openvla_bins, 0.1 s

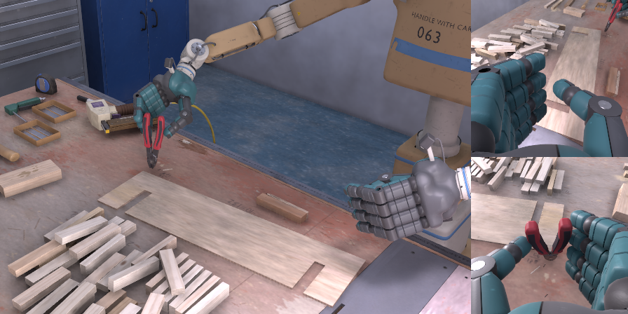R -219 -86 1649, -37 83 -43, -91 -23 34, 54, tips 0 -41 180, 43 39 183, 14 39 183, -14 39 183, -43 39 183. L 254 89 1170, -90 21 37, 23 -48 84, 9, tips 0 19 181, 43 -16 184, 14 -16 184, -14 -16 184, -43 -16 184. Camera 886, 3 -87 -50

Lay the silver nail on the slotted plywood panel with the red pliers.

131 129 127 126 120 124 64 128 128 128 128 128 128 128 128 128 128 128 128 128 128 128 128 128 128 128 128 128 15 128 128 128 128 128 128 128 128 128 128 128 128 128 128 128
